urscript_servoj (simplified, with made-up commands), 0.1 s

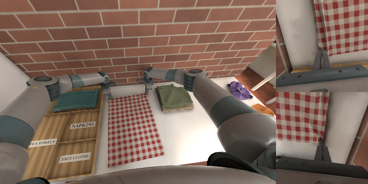R joints 69 18 -98 56 80 -67 -51, 719 -160 821, 0 0 -100, 100 5 0, 2. L joints 73 21 -107 62 86 -62 -43, 701 182 821, 0 0 -100, -100 -4 0, 6. Torso joints 855. Base. Head -7 51. Camera 135 -8 1574, 63 -7 -78, -11 -99 0
right: servoj([1.2099, 0.3092, -1.7120, 0.9770, 1.4027, -1.1706, -0.8909])
right: rq_move(251)
left: servoj([1.2759, 0.3741, -1.8681, 1.0890, 1.4983, -1.0829, -0.7532])
left: rq_move(243)
set_torso([0.855])
set_base([0.000, 0.000, 0.0000])
set_head([-0.1137, 0.8838])

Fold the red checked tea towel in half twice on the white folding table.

right: servoj([1.2461, 0.3536, -1.7079, 1.0907, 1.3952, -1.2104, -0.8268])
right: rq_move(246)
left: servoj([1.3173, 0.4072, -1.8685, 1.1822, 1.4876, -1.1163, -0.6976])
left: rq_move(248)
